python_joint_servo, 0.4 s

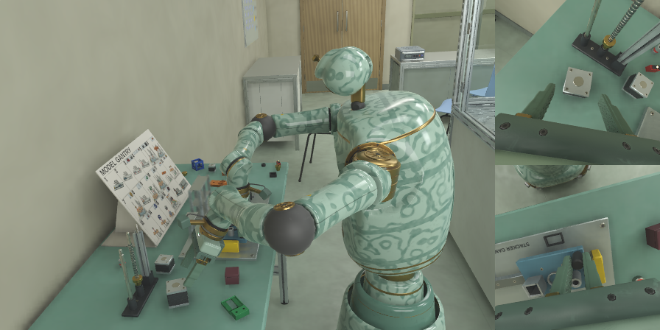R joints 102 -2 -95 85 -124 103 -125, 462 81 59, 0 -1 -100, 0 100 -1, 18. L joints 111 60 -110 120 -156 87 66, 562 314 77, 54 21 -82, 37 -93 1, 72. Torso joints 213. Base. Camera 234 1140 704, 17 -91 -37, -99 -15 -8
right.servo_j([1.783, -0.032, -1.654, 1.488, -2.164, 1.801, -2.185])
right.gripper.move(0.018)
left.servo_j([1.945, 1.051, -1.924, 2.102, -2.718, 1.527, 1.148])
left.gripper.move(0.072)
torso.move(0.213)
base.move(0.000, 0.000, 0.000)

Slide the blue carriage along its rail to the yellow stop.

right.servo_j([1.779, -0.074, -1.653, 1.440, -2.161, 1.792, -2.188])
right.gripper.move(0.016)
left.servo_j([1.945, 1.053, -1.923, 2.099, -2.715, 1.525, 1.145])
